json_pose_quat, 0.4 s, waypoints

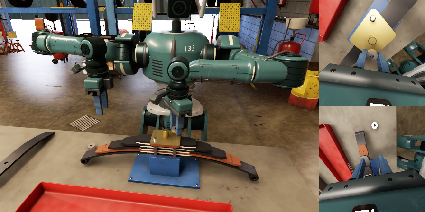R 335 -228 215, 0 0 -100, -100 -2 0, 40. L 353 34 165, 0 0 -100, -86 -51 0, 30. Base. Camera 934 64 540, -88 -13 -45, -15 99 0
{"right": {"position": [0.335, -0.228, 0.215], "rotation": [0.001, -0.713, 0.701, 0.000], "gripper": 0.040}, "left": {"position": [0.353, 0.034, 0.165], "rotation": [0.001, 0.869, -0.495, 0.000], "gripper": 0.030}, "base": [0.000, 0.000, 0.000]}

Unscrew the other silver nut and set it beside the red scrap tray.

{"left": {"position": [0.352, 0.034, 0.165], "rotation": [0.001, 0.998, -0.059, 0.000], "gripper": 0.018}}
